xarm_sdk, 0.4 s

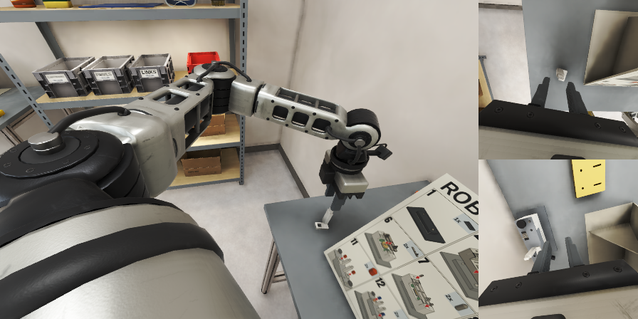R 460 -421 232, 0 0 -100, -88 48 0, 28. L 463 154 105, 7 -6 -100, -63 -78 0, 34. Base. Head 52 41. Camera 92 66 503, 46 59 -66, 79 -61 0
right.set_servo_cartesian([459.6, -421.1, 231.9, 179.9, 0.0, -118.7])
right.set_gripper_position(218)
left.set_servo_cartesian([463.1, 154.5, 105.4, 179.9, -5.5, -38.9])
left.set_gripper_position(260)
base.move(0.0, 0.0, 0.0)
head.move(52.2, 41.4)

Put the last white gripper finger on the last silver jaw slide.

right.set_servo_cartesian([459.6, -420.8, 231.9, 179.9, 0.0, -118.7])
left.set_servo_cartesian([464.2, 146.4, 92.9, 179.9, -5.8, -42.0])
base.move(-0.1, 0.0, 0.0)
head.move(52.0, 41.4)
